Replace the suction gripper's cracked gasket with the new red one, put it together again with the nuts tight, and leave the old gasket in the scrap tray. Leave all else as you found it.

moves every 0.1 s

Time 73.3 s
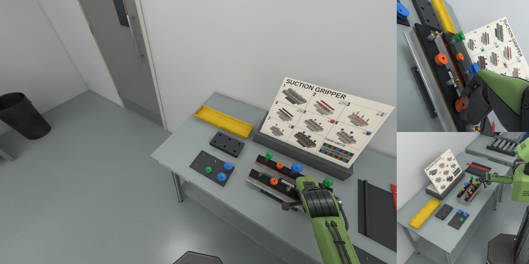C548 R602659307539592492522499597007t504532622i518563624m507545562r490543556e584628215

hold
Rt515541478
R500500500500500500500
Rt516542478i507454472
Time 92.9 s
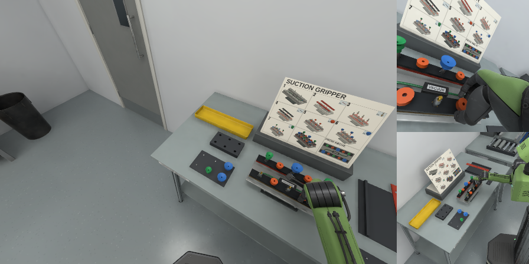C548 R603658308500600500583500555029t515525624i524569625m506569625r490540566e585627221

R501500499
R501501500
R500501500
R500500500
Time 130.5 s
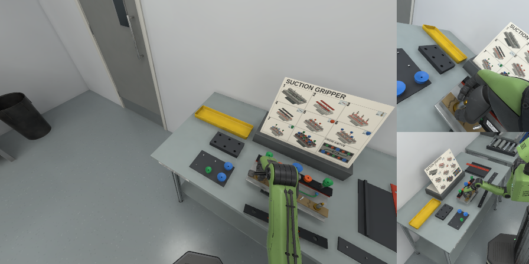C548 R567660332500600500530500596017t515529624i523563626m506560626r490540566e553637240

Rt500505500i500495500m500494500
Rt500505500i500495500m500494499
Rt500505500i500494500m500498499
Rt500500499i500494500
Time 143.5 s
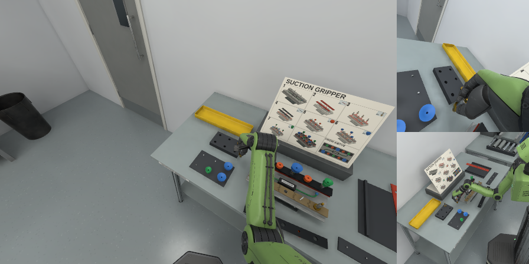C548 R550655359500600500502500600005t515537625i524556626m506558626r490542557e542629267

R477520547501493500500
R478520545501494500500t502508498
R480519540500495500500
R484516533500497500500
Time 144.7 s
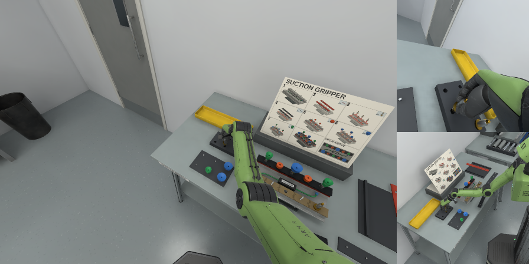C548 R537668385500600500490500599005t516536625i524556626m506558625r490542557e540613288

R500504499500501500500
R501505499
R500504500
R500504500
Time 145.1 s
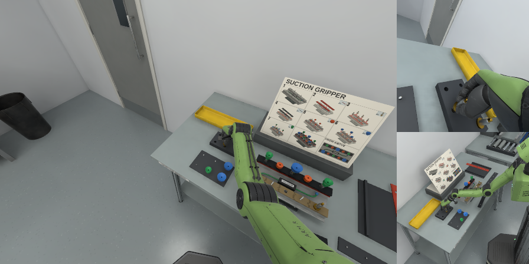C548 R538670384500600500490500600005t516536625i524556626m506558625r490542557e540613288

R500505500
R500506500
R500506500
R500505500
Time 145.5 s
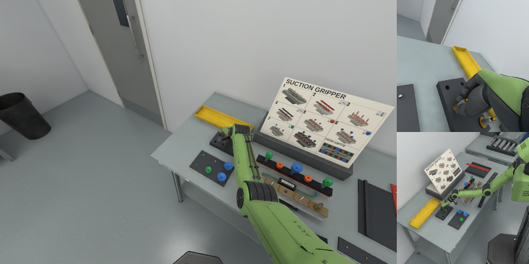C548 R538673384500600500490500600005t516536625i524556626m506558625r490542557e540613288

R500505500
R500506499
R500505499t500508498
R500503500
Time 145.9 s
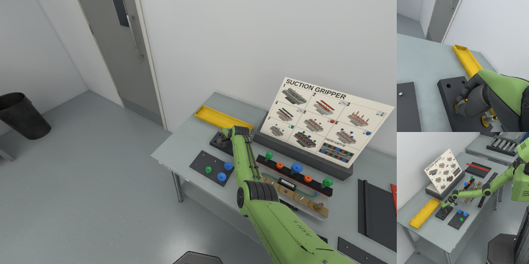C548 R538675384500600500491500600005t516536625i524556626m506558625r490542557e540613289

hold
hold
hold
R500500500t500505499i499498499m500497499
Rt500501500i500499500m500499500
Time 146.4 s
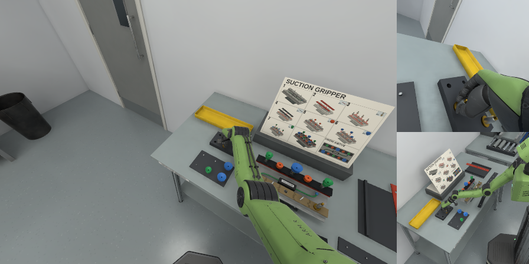C548 R538675384500600500491500600006t516536625i524556626m507558626r490542557e541612289

Rt500499500i500501500m500501500
Rt500498500i500503500m500503500
Rt500496500i500504500m500504500
Rt500493500i500508500m500507500r500499502
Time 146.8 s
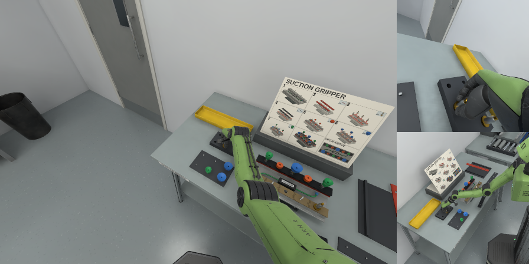C548 R538675384500600500491500600013t516533625i524560626m507562626r490542558e541612289

Rt500493499i500507500r500499505
Rt500496499r500499506
Rr500499505
Rr500499504
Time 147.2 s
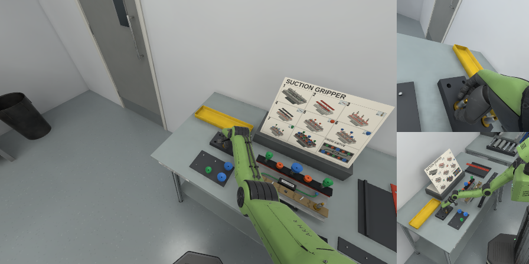C548 R538675384500600500491500600023t516528624i524566626m507566626r490540564e541612289

R500495500
R500484500
R500474499
R500468497500499500500
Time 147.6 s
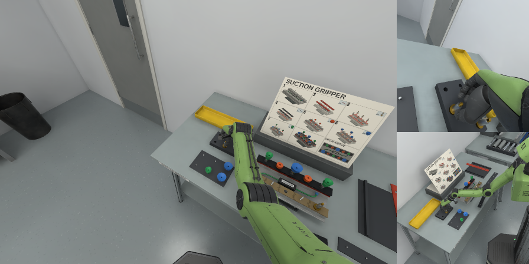C548 R538668384500600500490500600023t516528624i524566626m507566626r490540566e540613288

R503470492
R508476484500501500500
R514485473499503500500
R519490463499505500500
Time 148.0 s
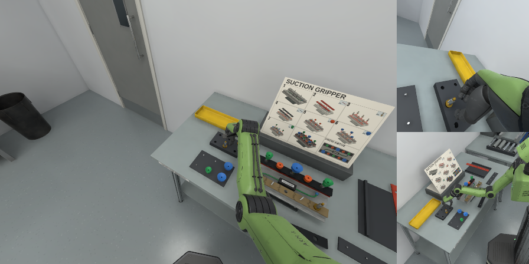C548 R542659376500600500492500600023t516528624i524566626m507566626r490540566e540619281

R522492455500507500500
R524493451500508500500
R525493450499509500500
R525493451499510500500
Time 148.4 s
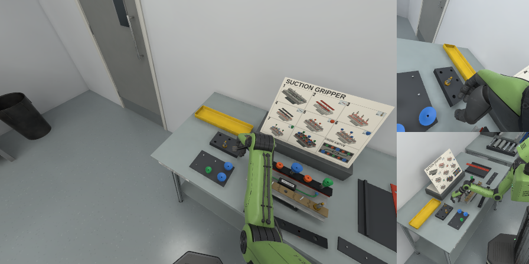C548 R551655356500600501504499600023t516528624i524566626m507566626r490540566e542630265

R525494451499511500500
R526494451499512500500
R528493454499514500500
R533493459499516500500
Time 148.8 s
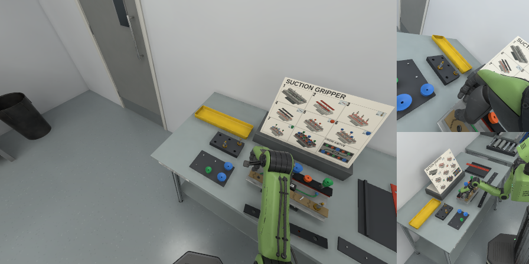C548 R562652337500600501522499598023t516528624i524566626m507566626r490540566e548636249

R536494465499518500500
R538495471499518500500
R538495475500519500500
R537495477500519500500
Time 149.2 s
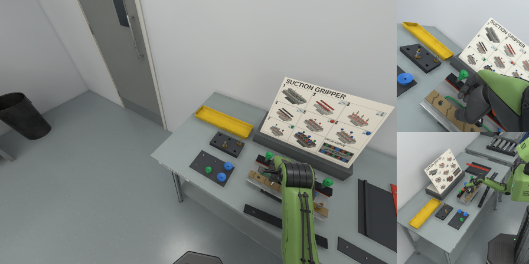C548 R576650325500600501547500588023t516528624i524566626m507566626r490540566e562636238

R535495478499518500500
R533496479499518500500
R532496480500518500500
R530496480500519500500
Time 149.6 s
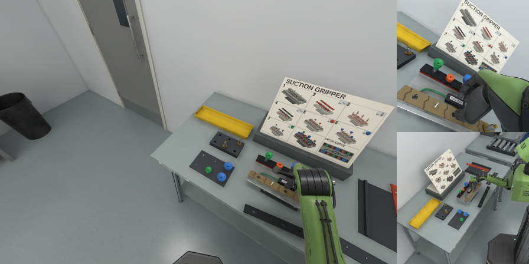C548 R590649316500600501568500573023t516528624i524566626m507566626r490540566e575632231

R528495481500519500500
R527495483499518500500
R525496484499518500500
R524497484499518500500
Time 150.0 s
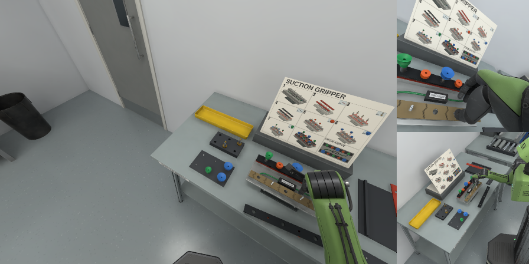C548 R600647309500600500585500552023t516528624i524566626m507566626r490540566e585628228

R522497485500518500500
R521496486500519500500
R520497487500519500500
R519497488499519500500
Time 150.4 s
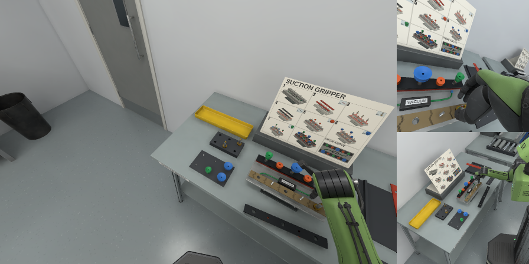C548 R608646304500600500596500528023t516528624i524566626m507566626r490540566e591624227

R518500488499517500500
R516506489500515499500
R513516491
R507525495500498500500
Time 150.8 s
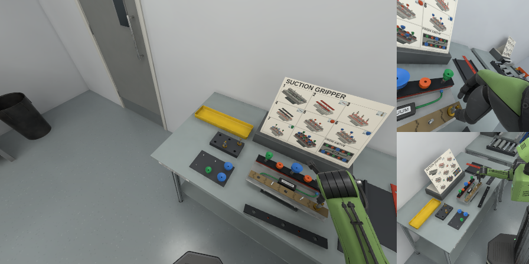C548 R614650300500600500599500512023t516528624i524566626m507566626r490540566e594622226

R503530498500491500500
R500527499500489500500
R499518500500491500500
R499509500
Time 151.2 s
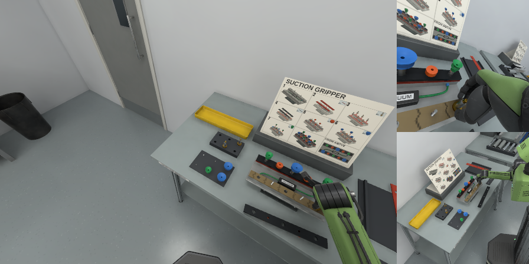C548 R615660299500600500597500525023t516528624i524566626m507566626r490540566e592623220

hold
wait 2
Rt499505500i500494500m500494500
hold
Rt500505500i500493500m500494500
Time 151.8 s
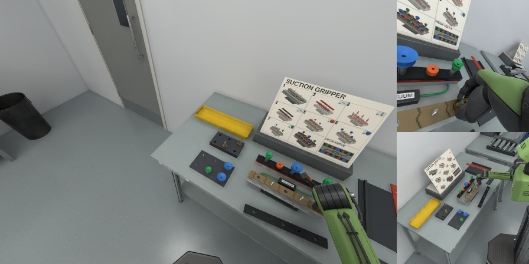C548 R615660299500600500597500525016t515531624i524562626m507562626r490540566e592623219

Rt500505500i500493499m500494499
Rt500504500i500493500m500494500
Rt500504500i499498500m500494500
Rt500502499i499498499m500499499
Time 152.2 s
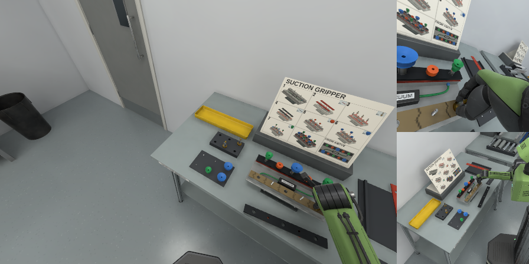C548 R615660299500600500597500525007t515534625i525556626m507557626r490540566e592623219

R500500500t501507498i499497498m499498498r500501498
Rr500500497
Rt501505498r500500497
Rm500498499r500500497
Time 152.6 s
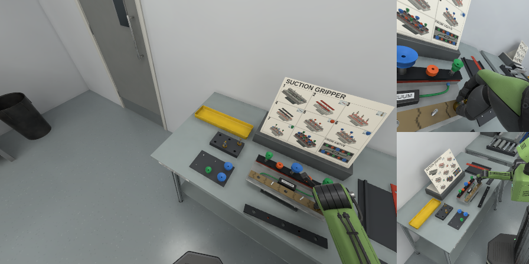C548 R615660299500600500597500525006t515535624i524556625m506557625r490540563e592623219

Rt500504499
Rr500501498
R500497500500501500500t500505499r500501498
R499491500500503500500
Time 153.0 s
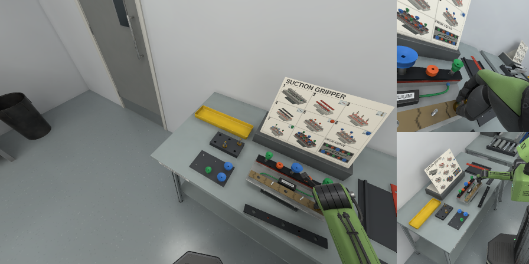C548 R615660299500600500597500524006t515535624i524556625m506557625r490541560e592623219

R499485500500506500500
R500480500500508500500i499497499r500501499
R498476501500508500500
R494473504500504500500t500506498m500497498
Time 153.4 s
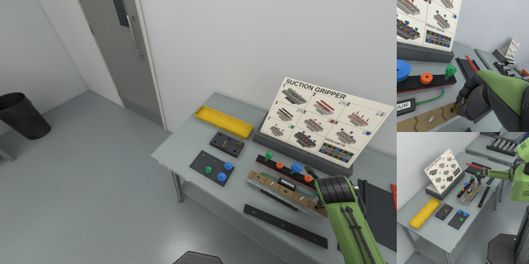C548 R614652300500600500599500515006t515535624i524556625m506557625r490542559e593622223

R489475508500497500500r500500499
R484482511500488500500
R480489513500483500500m500497499r500500499
R479495513499481500500
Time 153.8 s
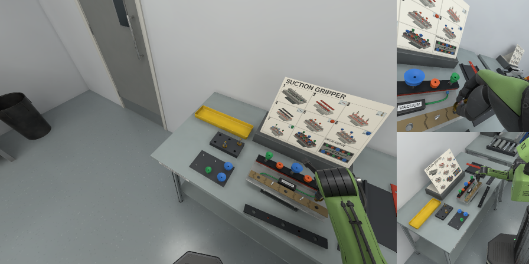C548 R609644304500600500596500527006t515535624i524556625m506557625r490542558e592623227

R479498514500481500500
R478500515500481500500
R476500515500481500500
R475500516500481500500
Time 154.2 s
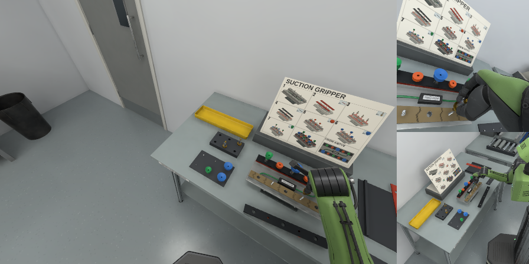C548 R600644309500600500585500552006t515535624i524556625m506557625r490542558e586627229

R474500517500481500500
R473500519501481500500
R471500519501482500500
R470500520500482501500
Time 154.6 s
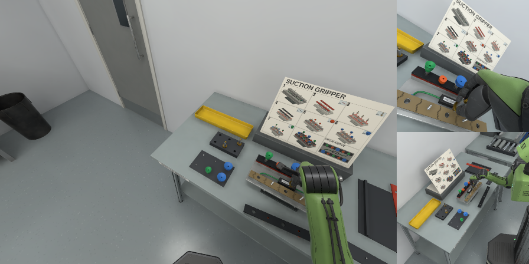C548 R589644317500600500568500573006t515535624i524556625m506557625r490542558e577631234

R468500521500481500500
R467500521500481500500
R466500522500481500500
R465500523500482500500
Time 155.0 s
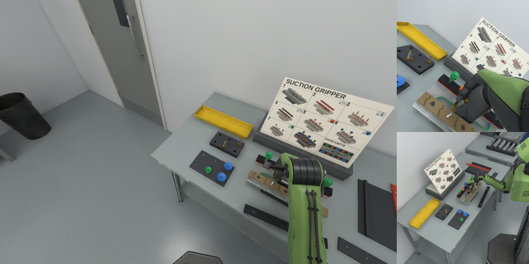C548 R576644325500600500546500589006t515535624i524556625m506557625r490542558e564635241

R465502526500482501500
R465506531500482501500
R468511537501483500500
R474516541501486500500
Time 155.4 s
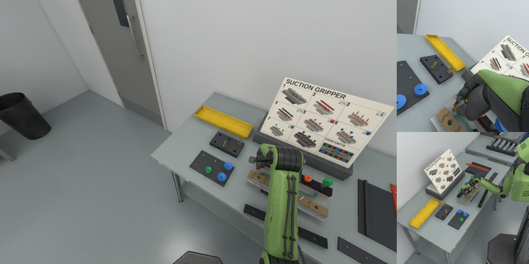C548 R563646338500600500522500597006t515535624i524556625m506557625r490542558e551635252

R480521544500490500500
R484524547500492500500
R486525548501493500500
R486526547501494500500
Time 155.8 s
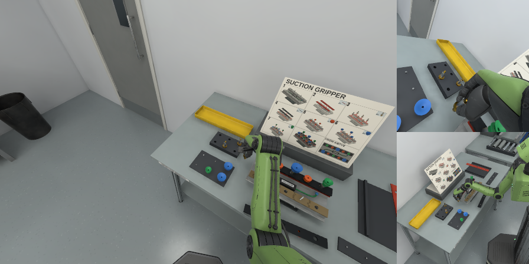C548 R555656357500600499509501600006t515535624i524556625m506557625r490542558e545630264

R487525544501495500500
R489522539501496500500
R492518531
R495516521501499500500
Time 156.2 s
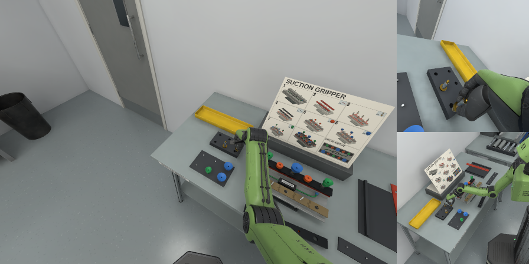C548 R551665373500600500502500600006t515535624i524556625m506557625r490542558e544623277

R497512511
R499507504
hold
hold
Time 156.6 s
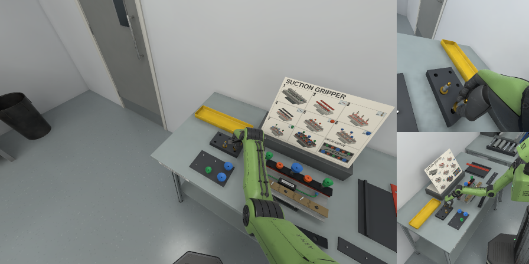C548 R550668376500600500502500600006t515535624i524556625m506557625r490542558e544621279

hold
R500501500
R500503500
R500504500
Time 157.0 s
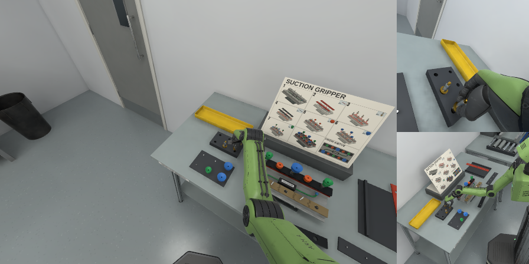C548 R550669376500600500502500600006t515535624i524556625m506557625r490542558e544621279

R500504500
R500504500
R500504500
R500505500
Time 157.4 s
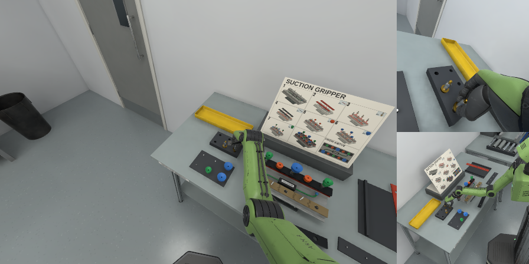C548 R550671376500600500502500600006t515535624i524556625m506557625r490542558e544621279

R500505500
R500506499
R500506499
R500506500
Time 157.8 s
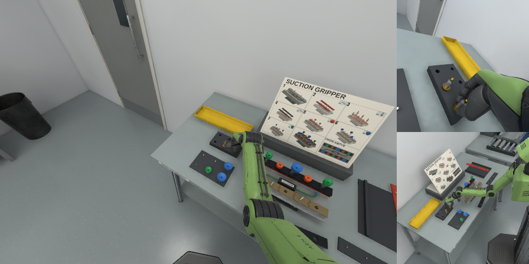C548 R550674376500600500502500600006t515535624i524556625m506557625r490542558e545621279

R500505500
R500504500
R499503500
hold
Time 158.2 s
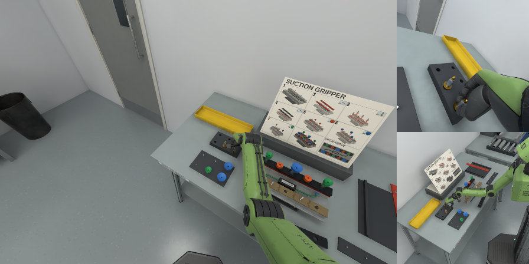C548 R550675376500600500502500600006t515535624i524556625m506557625r490542558e545621279

hold
hold
Rt500503499i499498499m500498499
Rt500501500i500499500m500499500
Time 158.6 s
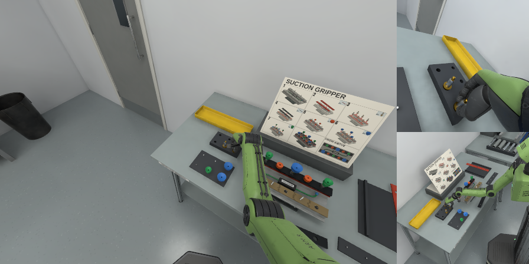C548 R550675376500600500502500600007t515535624i524556625m506557625r490542558e545621279

Rt500499500i500501500m500501500
Rt500498500i500503500m500503500
Rt500496500i500504500m500504500
Rt500494500i500508500m500507500r500500501
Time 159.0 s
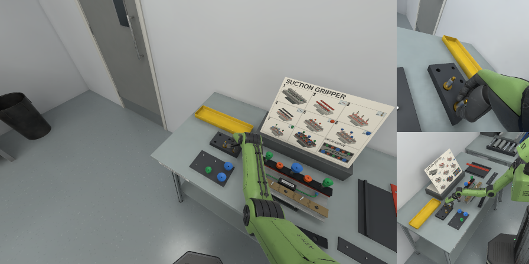C548 R550675376500600500502500600013t514532624i524560625m506561625r490542558e545621279

Rt500486500i500515500m500514500r500499504
Ri500514500m500514500r500499505
Rr500499505
Rr500499504
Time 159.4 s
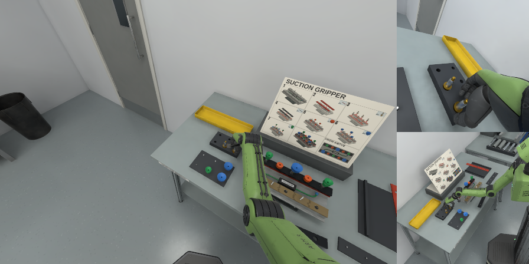C548 R550675376500600500502500600040t514519624i524574625m506575625r490541563e545621279

Rr500499503
Rt501499500
R500496500
R500486500
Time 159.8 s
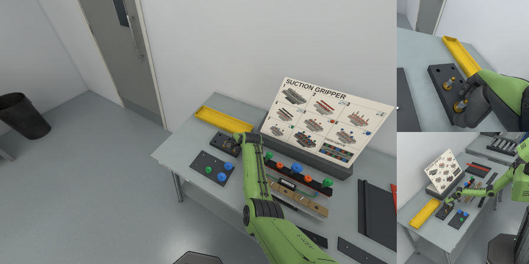C548 R550674376500600500502500600042t515518624i524575625m506576625r490540566e545621279

R500475499
R501469498
R502470494
R504477486
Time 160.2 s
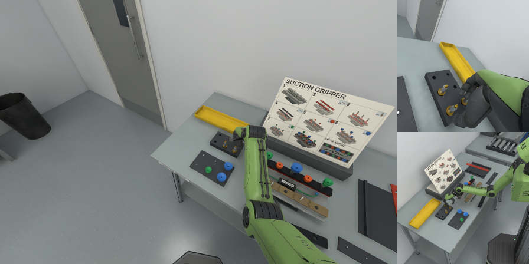C548 R551662374500600501502499600042t515518624i524575625m506576625r490540566e544622278

R507487476499502500500
R510494464499504500500
R513497455500506500500
R515499450500507500500
